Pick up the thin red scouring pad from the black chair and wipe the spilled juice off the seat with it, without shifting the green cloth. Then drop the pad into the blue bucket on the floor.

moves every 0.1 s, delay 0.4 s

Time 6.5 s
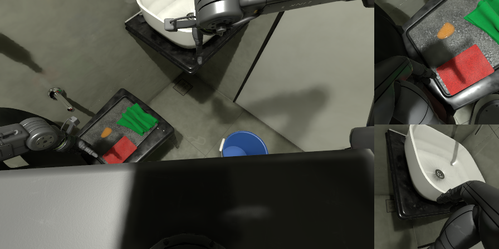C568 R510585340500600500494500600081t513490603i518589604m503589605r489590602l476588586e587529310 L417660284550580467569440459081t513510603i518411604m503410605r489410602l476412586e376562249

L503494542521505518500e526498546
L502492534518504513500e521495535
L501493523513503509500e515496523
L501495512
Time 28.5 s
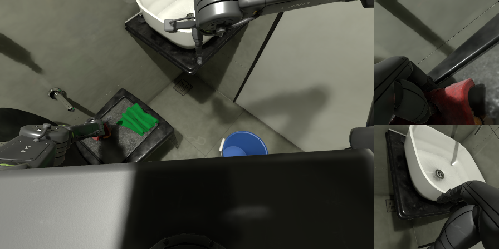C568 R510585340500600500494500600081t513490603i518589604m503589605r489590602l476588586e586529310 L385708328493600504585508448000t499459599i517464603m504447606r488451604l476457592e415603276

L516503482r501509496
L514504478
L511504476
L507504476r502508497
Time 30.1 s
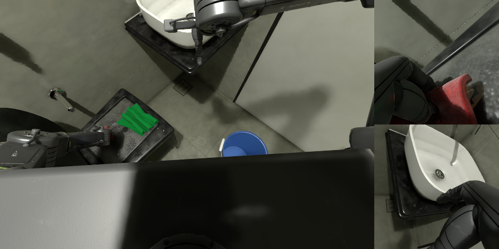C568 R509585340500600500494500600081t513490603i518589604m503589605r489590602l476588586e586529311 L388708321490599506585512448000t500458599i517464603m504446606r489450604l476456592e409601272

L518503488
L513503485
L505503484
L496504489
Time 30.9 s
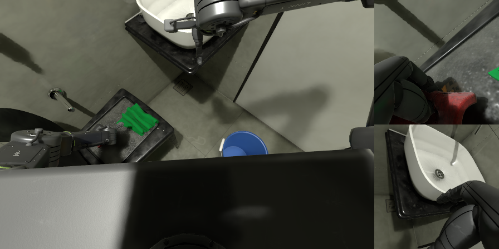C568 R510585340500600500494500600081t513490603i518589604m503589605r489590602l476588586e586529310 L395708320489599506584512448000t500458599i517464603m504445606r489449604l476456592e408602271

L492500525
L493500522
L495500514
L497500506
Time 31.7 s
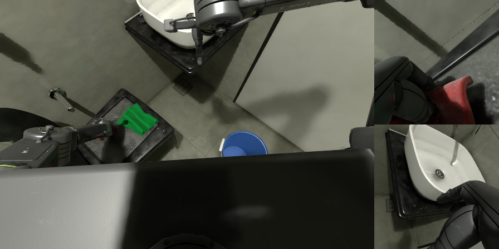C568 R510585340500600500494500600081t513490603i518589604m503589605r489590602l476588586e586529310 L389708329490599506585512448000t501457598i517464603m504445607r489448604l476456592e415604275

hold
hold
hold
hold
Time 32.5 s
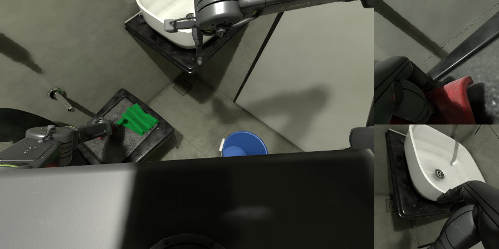C568 R510585340500600500494500600081t513490603i518589604m503589605r489590602l476588586e586529310 L389708329490599506585512448000t501457598i517463603m504445607r489448604l476456592e415604275

hold
hold
hold
hold
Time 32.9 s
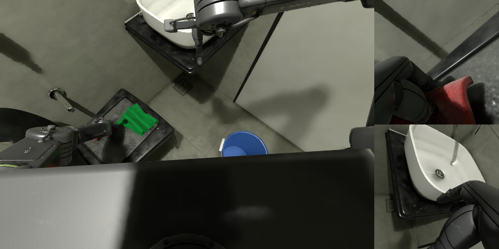C568 R510585340500600500494500600081t513490603i518589604m503589605r489590602l476588586e586529310 L389708329490599506585512448000t501457598i517463603m504445607r489448604l476456592e415604275

hold
hold
hold
hold
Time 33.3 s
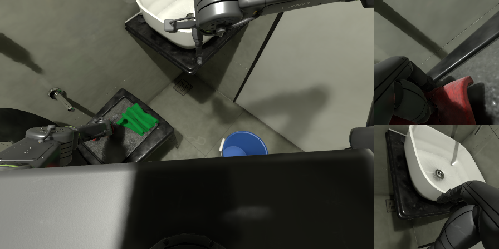C568 R510585340500600500494500600081t513490603i518589604m503589605r489590602l476588586e586529310 L389708329490599506585512448000t501457598i517463603m504445607r489448604l475456592e415604275

hold
hold
hold
hold
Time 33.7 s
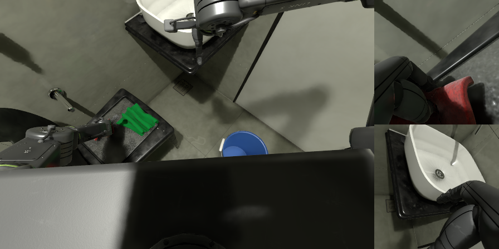C568 R510585340500600500494500600081t513490603i518589604m503589605r489590602l476588586e586529310 L389708329490599506585512448000t501457598i517464603m504445607r489448604l475456592e415604275

hold
L501493497
L502486494
L503474491
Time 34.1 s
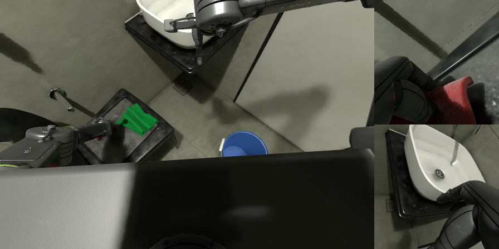C568 R510585340500600500494500600081t513490603i518589604m503589605r489590602l476588586e586529310 L389708329490599506585512448000t501457598i517464603m504445607r489448604l475456592e415604275

L504464488
L508454486501501500500
L511447488501502500500e457461488
L514443493501504500500e463461490
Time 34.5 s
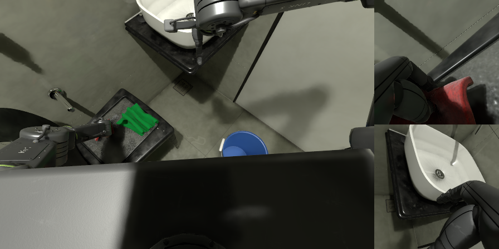C568 R510585340500600500494500600081t513490603i518589604m503589605r489590602l476588586e587529310 L389705328490599506585512448000t501456598i517464603m504445607r489448604l475456592e409600273

L516443499500505500500e470463492
L518446507500506500500e478469495
L518451513500506500500e485475499
L517460517500505500500
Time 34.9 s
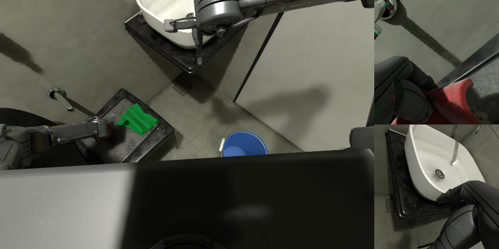C568 R510585340500600500494500600081t513490603i518589604m503589605r489590602l476588586e587529310 L392690324489599507584513447000t501457598i517464603m504445607r489449604l475456592e394587269

L514471516500504500500
L509482511
hold
L502496502
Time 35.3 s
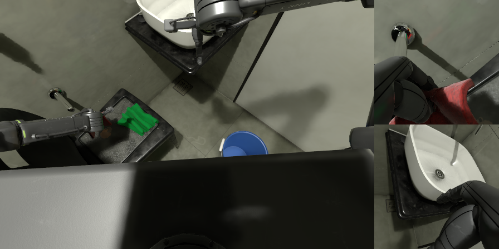C568 R510585340500600500494500600081t513490603i518589604m503589605r489590602l476588586e587529310 L398673327490599508580513442000t501457598i517464603m504445607r489449604l475456592e388578268

hold
L501499500
hold
hold
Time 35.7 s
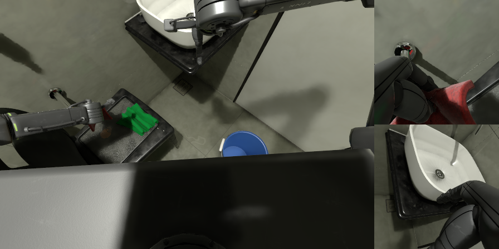C568 R510585340500600500494500600081t513490603i518589604m503589605r489590602l476588586e587529310 L401667330490599508579513440000t501457598i517464603m504445607r489449604l475456592e387576269

hold
hold
hold
hold
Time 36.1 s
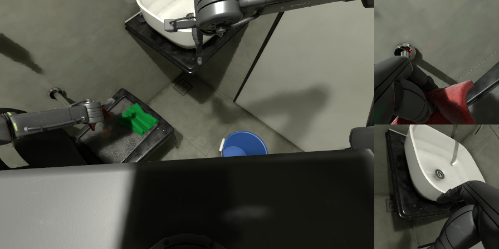C568 R510585340500600500494500600081t513490603i518589604m503589605r489590602l476588586e587529310 L401667331490599508579513440000t501457598i517464603m504445607r489449604l475456592e387576269

hold
hold
hold
hold
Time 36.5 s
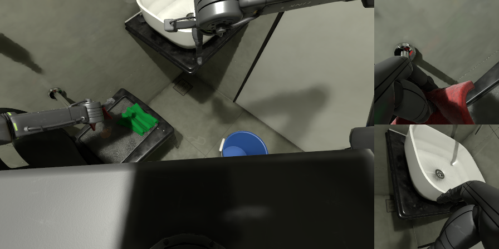C568 R510585340500600500494500600081t513490603i518589604m503589605r489590602l476588586e587529310 L401667331490599508579513440000t501457598i517464603m504445607r489449604l475456592e387576269

hold
hold
Lr501509496
hold
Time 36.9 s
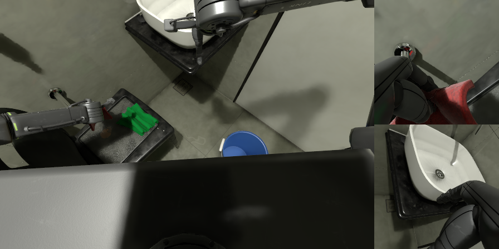C568 R510585340500600500494500600081t513490603i518589604m503589605r489590602l476588586e587529310 L401667331490599508579513440000t501457599i517464603m504445607r489449604l475456592e387576269

hold
hold
hold
hold
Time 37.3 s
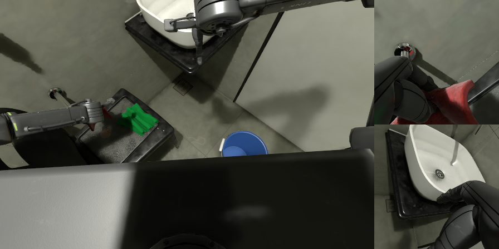C568 R510585340500600500494500600081t513490603i518589604m503589605r489590602l476588586e587529310 L401667331490599508579513440000t502457599i517463603m504445607r489450604l475456592e387576269

hold
hold
hold
hold
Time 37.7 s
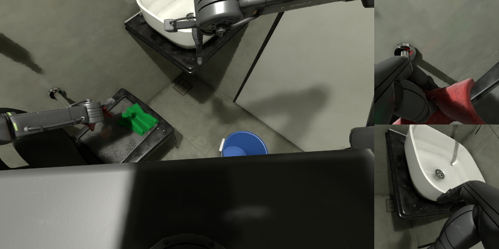C568 R510585340500600500494500600081t513490603i518589604m503589605r489590602l476588586e587529310 L401667331490599508579513440000t502458599i518462604m504445607r489452603l475456592e387576269

hold
hold
hold
hold
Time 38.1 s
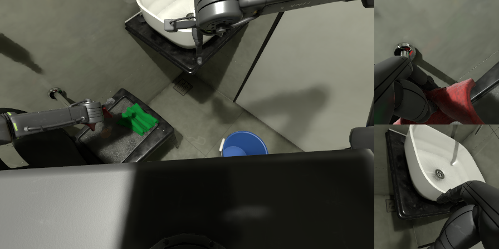C568 R510585340500600500494500600081t513490603i518589604m503589605r489590602l476588586e587529310 L401667331490599508579513440000t503457599i518462604m504445607r489452603l475456592e387576269

hold
hold
hold
hold
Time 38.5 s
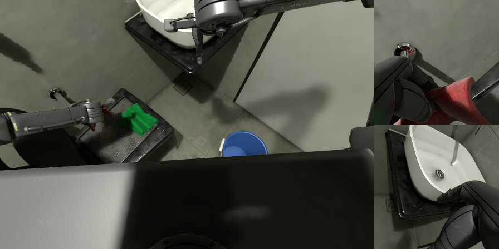C568 R510585340500600500494500600081t513490603i518589604m503589605r489590602l476588586e587529310 L401667331490599508579513440000t503457599i518461604m504445607r489452603l475456592e387576269

hold
hold
hold
hold
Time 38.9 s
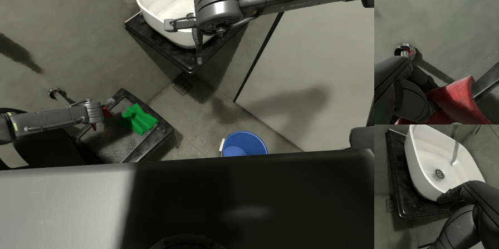C568 R510585340500600500494500600081t513490603i518589604m503589605r489590602l476588586e587529310 L401667331490599508579513440000t503458600i518461604m504446606r489451603l475456592e387576269

hold
hold
hold
hold
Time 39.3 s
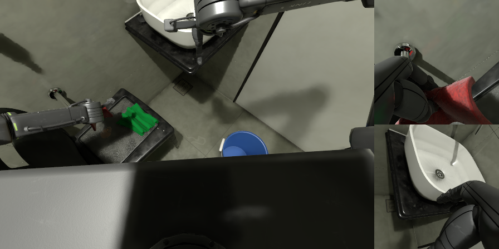C568 R510585340500600500494500600081t513490603i518589604m503589605r489590602l476588586e587529310 L401667331490599508579513440000t503458600i518461604m504446606r489451603l475456592e387576269

hold
hold
hold
hold
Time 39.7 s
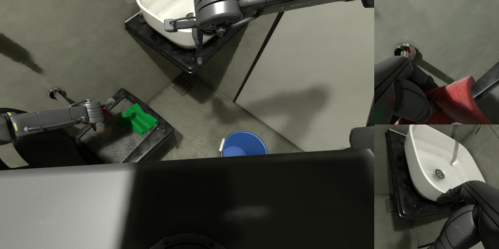C568 R510585340500600500494500600081t513490603i518589604m503589605r489590602l476588586e587529310 L401667331490599508579513440000t503458600i518461604m504446606r489451603l475456592e387576269

hold
hold
Lt514474484
hold
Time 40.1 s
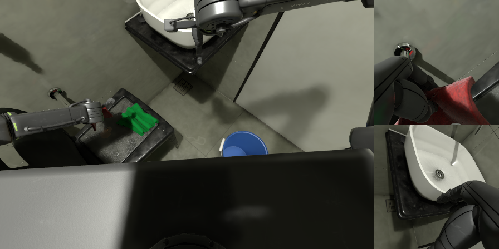C568 R510585340500600500494500600081t513490603i518589604m503589605r489590602l476588586e587529310 L401667331490599508579513440000t503458600i518461604m504446606r489451603l475456592e387576269

hold
hold
hold
hold
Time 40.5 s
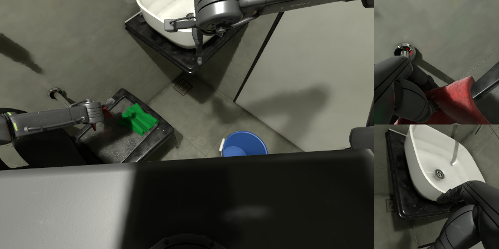C568 R510585340500600500494500600081t513490603i518589604m503589605r489590602l476588586e587529310 L401667331490599508579513440000t503458600i518460604m504446606r489451603l475456592e387576269

hold
hold
hold
hold
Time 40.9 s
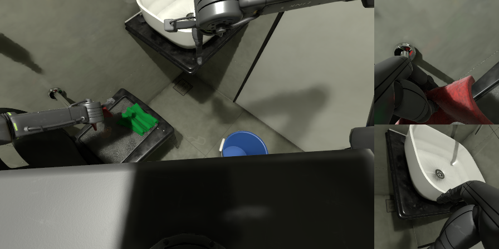C568 R510585340500600500494500600081t513490603i518589604m503589605r489590602l476588586e587529310 L401667331490599508579513440000t504458600i518460604m504446606r489451603l475456592e387576269

hold
hold
hold
hold
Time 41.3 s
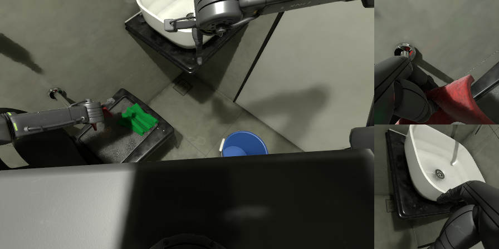C568 R510585340500600500494500600081t513490603i518589604m503589605r489590602l476588586e587529310 L401667331490599508579513440000t504458600i518460604m504446606r489451603l475456592e387576269

hold
hold
hold
hold
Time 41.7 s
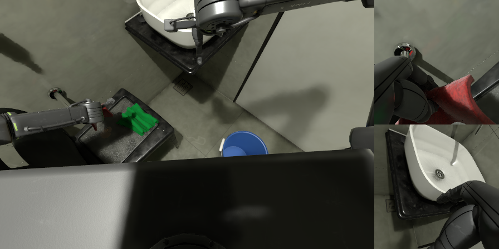C568 R510585340500600500494500600081t513490603i518589604m503589605r489590602l476588586e587529310 L401667331490599508579513439000t504458600i518460604m504446606r489451603l475456592e387576269

hold
hold
hold
hold
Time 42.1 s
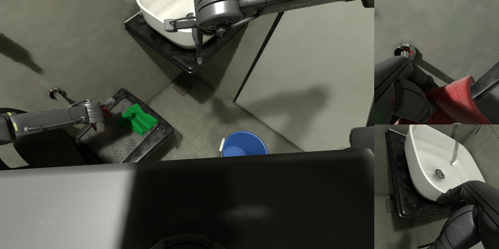C568 R510585340500600500494500600081t513490603i518589604m503589605r489590602l476588586e587529310 L401667331490599508579513440000t503458600i518460604m504446606r489451603l475456592e387576269

hold
hold
hold
hold
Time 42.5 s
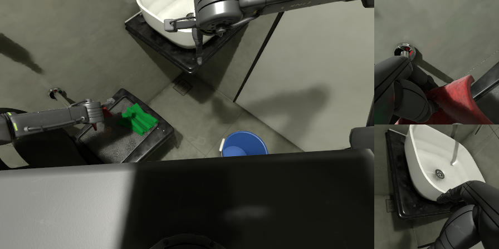C568 R510585340500600500494500600081t513490603i518589604m503589605r489590602l476588586e587529310 L401667331490599508579513440000t504458600i518460604m504446606r489451603l475456592e387576269

hold
hold
L500500499
L500507497501499501500
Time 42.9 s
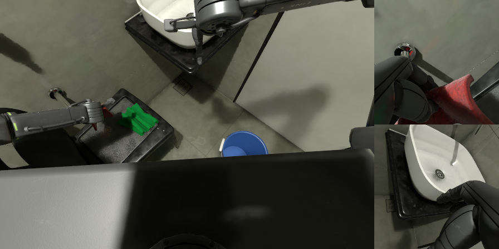C568 R510585340500600500494500600081t513490603i518589604m503589605r489590602l476588586e587529310 L401667331490599508579513440000t504458600i518460604m504446606r489451603l475456592e387576269

L499516495501498501500
L499527491501496502500
L499535488501495502500
L499541487501494502500e521526507
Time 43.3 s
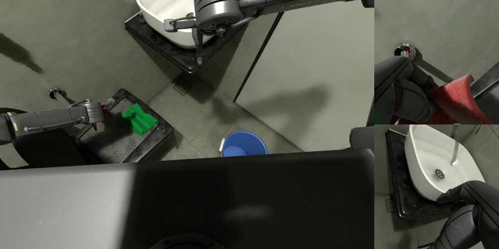C568 R510585340500600500494500600081t513490603i518589604m503589605r489590602l476588586e587529310 L401667331490599508579513440000t504458600i518460604m504446606r489451603l475456592e388577269

L499543488502494502500e524528507
L499539491501495502500
L499531493
L499519495500498501500
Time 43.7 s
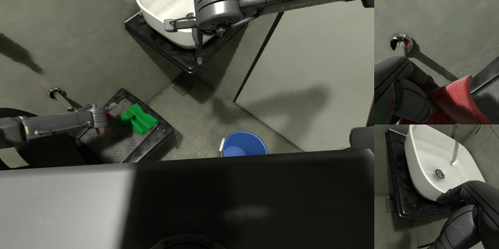C568 R510585340500600500494500600081t513490603i518589604m503589605r489590602l476588586e587529310 L400677328488599509581515443000t504458600i518460604m504446606r489451603l475456592e392584270

hold
hold
hold
hold
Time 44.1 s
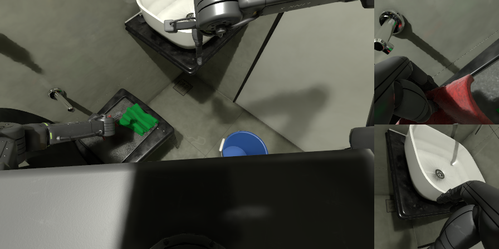C568 R510585340500600500494500600081t513490603i518589604m503589605r489590602l476588586e587529310 L399690325485598509583517448000t504458600i518460604m504446606r489451603l475456592e399592271

hold
hold
hold
hold
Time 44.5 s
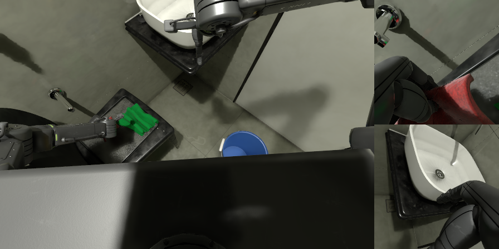C568 R510585340500600500494500600081t513490603i518589604m503589605r489590602l476588586e587529310 L399692325485598509584518448000t504458600i518460604m504446606r489451603l475456592e400592272

L500504500
L500511501
L499521501
L499529502
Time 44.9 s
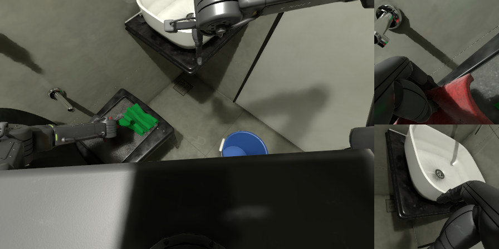C568 R510585340500600500494500600081t513490603i518589604m503589605r489590602l476588586e587529310 L399692325485598509584518448000t504458600i518460604m504446606r489451603l475456592e400592272

L496533504
L494534505
L493529505
L494519503
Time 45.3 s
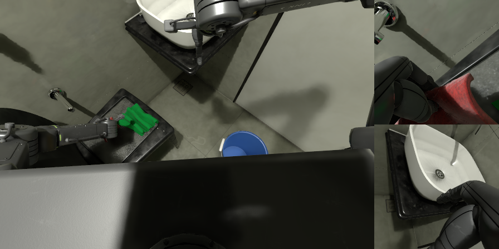C568 R510585340500600500494500600081t513490603i518589604m503589605r489590602l476588586e587529310 L399696325485598509584517448000t504458600i518460604m504446606r489451603l475456592e404597272

L495506503
L494497506
L491497509
L489499511
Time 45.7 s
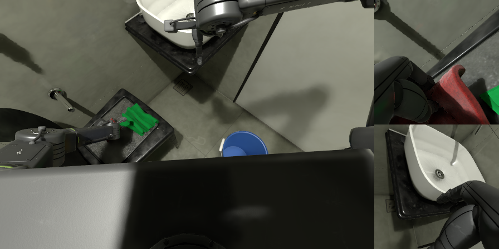C568 R510585340500600500494500600081t513490603i518589604m503589605r489590602l476588586e587529310 L397707327485598509584517448000t504458600i518460604m504446606r489452603l476457592e416605273

L493500510
L500500507
L505500502
L508501497
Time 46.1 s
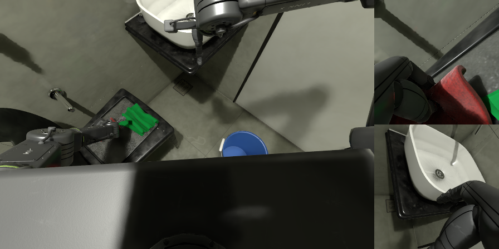C568 R509585340500600500494500600081t513490603i518589604m503589605r489590602l476588586e586529310 L394708330485598509584517448000t503457599i518461604m504445607r489450603l476457592e417605274

L507502493
L505502490
L500502492
L495502495
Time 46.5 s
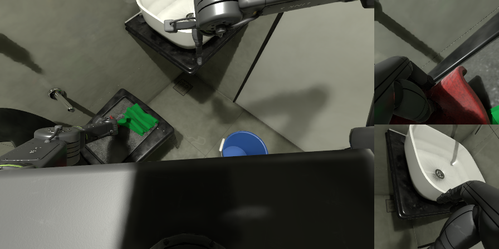C568 R510585340500600500494500600081t513490603i518589604m503589605r489590602l476588586e586529310 L393708332485598509584517448000t503456599i518461604m504445607r489450603l476457592e419606275

L492502501
L492501505
L497500506
L503500505t515477486
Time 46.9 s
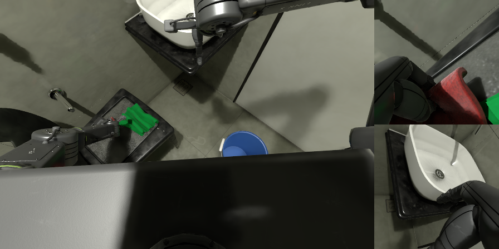C568 R510585340500600500494500600081t513490603i518589604m503589605r489590602l476588586e587529310 L395708330485598509584518448000t502456598i518461604m504445607r488449604l476457592e418605274

L507501500
L508502494
L507502493
L505502494r502509496
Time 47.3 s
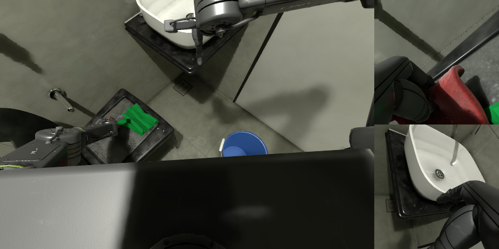C568 R510585340500600500494500600081t513490603i518589604m503589605r489590602l476588586e586529310 L392708332485598509584517448000t501455598i518461604m504445607r488449604l476457592e420606275

hold
hold
Lr502509497
hold
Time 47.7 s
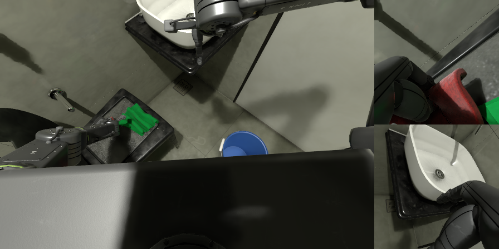C568 R510585340500600500494500600081t513490603i518589604m503589605r489590602l476588586e586529310 L394708331484598509584518448000t501455598i518461604m505445607r488448604l476457592e419606274

hold
hold
hold
hold
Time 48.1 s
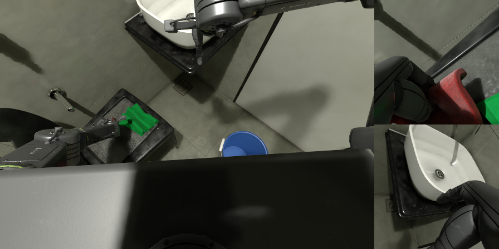C568 R510585340500600500494500600081t513490603i518589604m503589605r489590602l476588586e586529310 L395708331484598509584518448000t501454598i518461604m505445607r488448604l476457592e419606274

hold
hold
hold
hold
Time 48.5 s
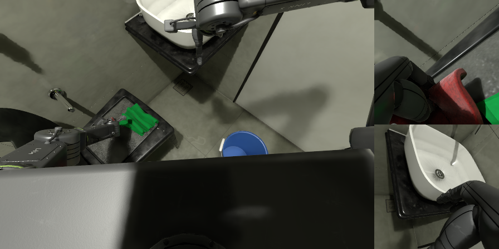C568 R510585340500600500494500600081t513490603i518589604m503589605r489590602l476588586e586529310 L395708331484598509584518448000t501454598i518461604m505445607r488447604l476457592e419606274

hold
hold
hold
hold
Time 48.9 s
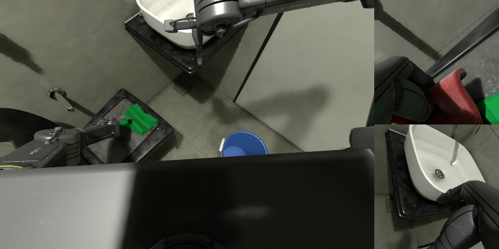C568 R510585340500600500494500600081t513490603i518589604m503589605r489590602l476588586e586529310 L395708331484598509584518448000t501454597i518461604m505445607r488447604l476457592e419606274

hold
hold
hold
hold
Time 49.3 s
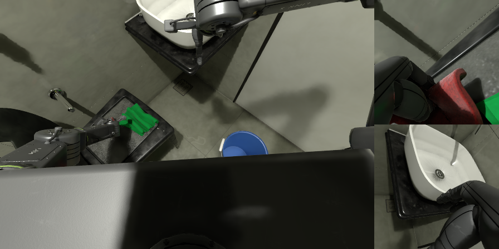C568 R510585340500600500494500600081t513490603i518589604m503589605r489590602l476588586e586529310 L395708331484598509584518448000t501454597i518461604m505445607r488447604l476457592e419606274

hold
hold
hold
Lt515480488
